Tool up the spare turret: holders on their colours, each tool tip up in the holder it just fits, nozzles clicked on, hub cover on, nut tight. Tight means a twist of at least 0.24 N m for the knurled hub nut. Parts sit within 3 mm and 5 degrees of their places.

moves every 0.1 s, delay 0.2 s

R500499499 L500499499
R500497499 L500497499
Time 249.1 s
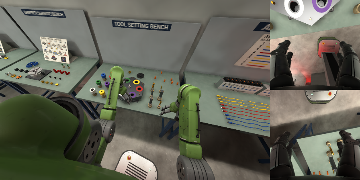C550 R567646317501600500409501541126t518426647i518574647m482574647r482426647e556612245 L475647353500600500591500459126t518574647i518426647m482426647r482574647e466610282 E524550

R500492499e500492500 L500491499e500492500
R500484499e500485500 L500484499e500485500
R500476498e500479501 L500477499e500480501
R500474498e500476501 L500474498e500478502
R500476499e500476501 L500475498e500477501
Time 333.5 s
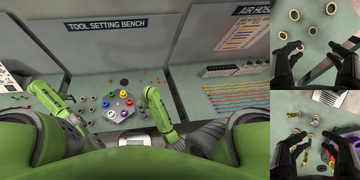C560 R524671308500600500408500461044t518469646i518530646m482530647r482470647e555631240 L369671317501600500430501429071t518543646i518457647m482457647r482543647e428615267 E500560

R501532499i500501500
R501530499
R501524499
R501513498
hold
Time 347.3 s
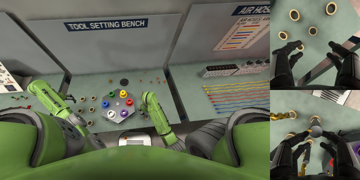C560 R524685308501600501408501462034t518474647i518524646m482524646r482475646e556636238 L369671317501600500430501429071t518543646i518457647m482457647r482543647e428615267 E500560

R500470500
R500481500
hold
hold
hold
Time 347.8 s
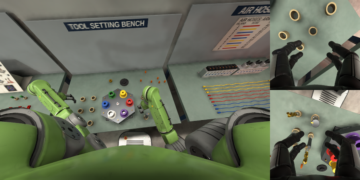C560 R524670308500600501408501461055t518464647i518535646m482536646r482464646e555631240 L369671317501600500430501429071t518543646i518457647m482457647r482543647e428615267 E500560

R503494491
R504491483
R504499485e507493486
R503511491
R502521496
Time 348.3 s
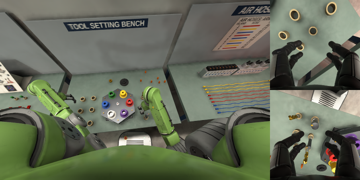C560 R525668305501600501408501462055t518464647i518536646m482536646r482464646e556630237 L369671317501600500430501429071t518543646i518457647m482457647r482543647e428615267 E500560

R502527499
R502529500
R501529500
R500527499
R500522499
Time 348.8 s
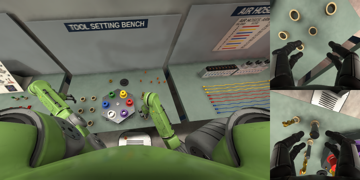C560 R526682303501600500408501461056t518464647i518536646m482536646r482464646e558635234 L369672317501600500430501429071t518543646i518457647m482457647r482543647e428615267 E500560

R501512499
R501503499
hold
hold
R501501498t500503499i500498500m500497500r500503500
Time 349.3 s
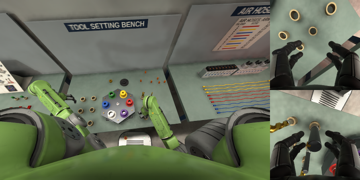C560 R525690303501600500408501461056t518464647i518536646m482536646r482464646e558636233 L369672317501600500430501429071t518543646i518457647m482457647r482543647e428615267 E500560

R502502498t500509499i500492500m500492500r500508500
Rt500512500i500488500m500488500r500512500
Rt500511500i500488500m500488500r500512500
Rt500511500i500488500m500488500r500512500
Rt500512500i500489500m500488500r500512500
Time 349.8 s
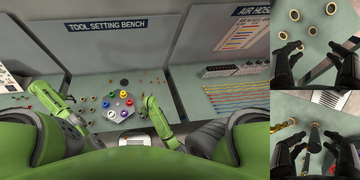C560 R526690303501600500408501461038t518474646i518527646m482528646r482472646e559636233 L369672317501600500430501429071t518543646i518457647m482457647r482543647e428615267 E500560

Rt500511500i500489500m500488500r500512500
Rt500501499i500497499m500497499r500503499
Rt500509495i500484493m500487494r500513494
Rt500518490i500472485m500477487r500523487
R500498499t500523488i500468482m500473484r500527484
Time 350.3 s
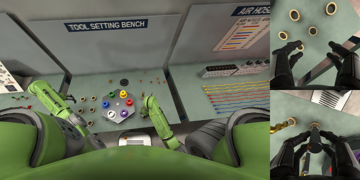C560 R526690303501600500408501461020t518482647i518518647m482514646r482486646e559636233 L369672317501600500430501429071t518543646i518457647m482457647r482543647e428615267 E500560

R500490498t500522489m500481488r500519488
R499479498t500524488i500466482m500479488r500521488
R496467501t500524489
R492458504
R483456510
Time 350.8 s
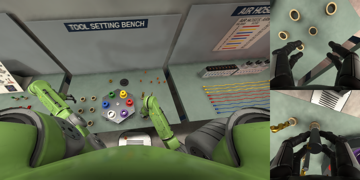C560 R525687302501600501408501461017t518484645i518517646m482505641r482495641e559635232 L369672317501600500430501429071t518543646i518457647m482457647r482543647e428615267 E500560

R473460517
R466466521
R461471523
R459476524
R458479526
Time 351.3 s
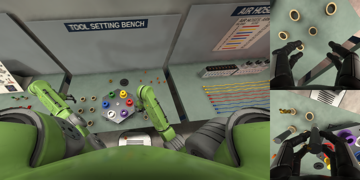C560 R512665311501600501408501462017t518484646i518517646m482505642r482495642e549627250 L369672317501600500430501429071t518543646i518457647m482457647r482543647e428615267 E500560

R458482526
R459485525
R459487525
R459488526
R458488526
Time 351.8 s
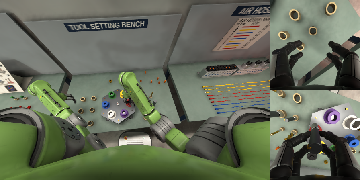C560 R489656325502600500408501461017t518484646i518517646m482505642r482495642e532620270 L369672317500600500430501429071t518543646i518457647m482457647r482543647e429615266 E500560

R456489526
R455491526
R455492527
R457495526
R460498524
